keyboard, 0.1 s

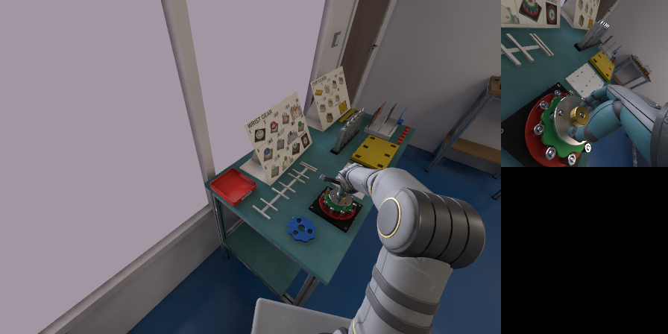R 349 598 481, -2 100 -2, 65 3 76, 37, tips 13 14 105, 18 64 105, 3 64 105. Base. Camera 1484, 0 68 73, 100 0 0

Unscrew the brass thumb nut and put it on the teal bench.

> r1 e13
